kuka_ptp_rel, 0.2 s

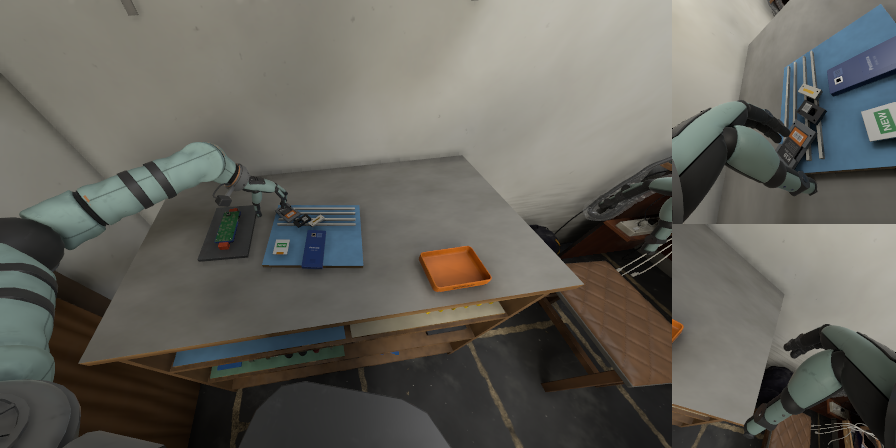R joints 56 113 -47 114 -102 58 -167, 460 -429 218, 0 0 -100, 100 0 0, 81, tips 13 -10 103, 18 89 104, 3 90 105. L joints 60 69 -52 91 113 -62 -6, 555 263 73, 0 0 -100, -62 78 1, 55, tips 13 -4 106, 18 -70 105, 3 -73 105. Torso joints 237. Base. Head 8 41. Camera 144 12 509, 65 11 -75, 15 -99 -2

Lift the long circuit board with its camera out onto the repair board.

L: PTP_REL {A1 -3.09, A2 1.68, A3 4.03, A4 -6.71, A5 12.70, A6 -7.71, A7 -17.24}
L: GRIP(48.0)
L: SET_thumb({thumb_x 0.2, thumb_y -2.8, thumb_z 0.2})
L: SET_index({index_x 0.0, index_y 0.6, index_z 0.0})
L: SET_middle({middle_x 0.0, middle_y 0.9, middle_z 0.0})
